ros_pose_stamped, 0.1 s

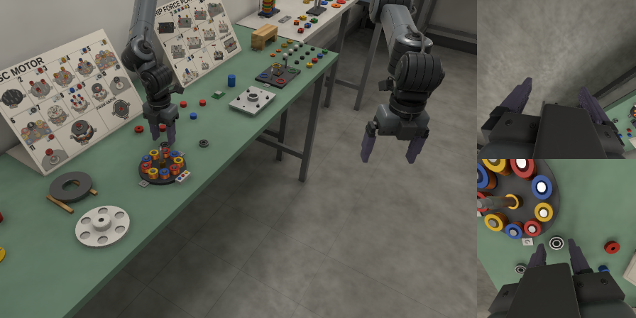R 277 -398 38, 0 0 -100, -39 -92 0, 46. L 570 169 228, 0 0 -100, 0 -100 0, 94. Base. Camera 1244 -185 788, -76 2 -65, 0 100 3
right_pose: {position: {x: 0.2770, y: -0.3982, z: 0.0377}, orientation: {x: -0.980, y: 0.200, z: 0.000, w: 0.001}}
right_gripper: {position: 0.0460}
left_pose: {position: {x: 0.5697, y: 0.1687, z: 0.2278}, orientation: {x: -1.000, y: 0.000, z: 0.000, w: 0.000}}
left_gripper: {position: 0.0940}
base: {forward: 0.0000, left: 0.0000, turn_left: 0.000}

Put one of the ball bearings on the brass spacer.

right_pose: {position: {x: 0.2764, y: -0.3962, z: 0.0269}, orientation: {x: -0.980, y: 0.200, z: 0.000, w: 0.001}}
left_pose: {position: {x: 0.5696, y: 0.1686, z: 0.2279}, orientation: {x: -1.000, y: 0.000, z: 0.000, w: 0.000}}
base: {forward: -0.0001, left: -0.0001, turn_left: 0.000}
